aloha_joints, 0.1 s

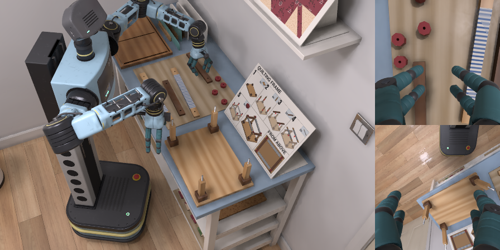R joints -12 125 35 122 129 -87 -45, 360 -250 1138, 0 0 -100, 0 100 0, 112, tips 19 -66 131, 19 66 131, -19 66 131, -19 -66 131. L joints 73 78 -82 100 93 -71 52, 469 369 911, 12 -20 -97, -85 -53 1, 44, tips 18 30 131, 19 -30 131, -19 -30 131, -19 30 131. Torso joints 704. Base. Camera 559 -1131 2259, -6 64 -76, 99 11 1
[1.273, 1.362, -1.431, 1.743, 1.631, -1.246, 0.912, 0.39, 0.018, 0.030, 0.131, 0.019, -0.030, 0.131, -0.019, -0.030, 0.131, -0.019, 0.030, 0.131, -0.208, 2.179, 0.613, 2.122, 2.253, -1.526, -0.782, 1.00, 0.019, -0.066, 0.131, 0.019, 0.066, 0.131, -0.019, 0.066, 0.131, -0.019, -0.066, 0.131, 0.704, 0.000, 0.000, 0.000]

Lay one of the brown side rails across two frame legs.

[1.370, 1.292, -1.536, 1.562, 1.553, -1.375, 0.835, 0.40, 0.018, 0.030, 0.131, 0.019, -0.030, 0.131, -0.019, -0.029, 0.131, -0.019, 0.030, 0.131, -0.207, 2.180, 0.614, 2.120, 2.256, -1.529, -0.782, 1.00, 0.019, -0.066, 0.131, 0.019, 0.066, 0.131, -0.019, 0.066, 0.131, -0.019, -0.066, 0.131, 0.703, 0.000, 0.000, 0.000]
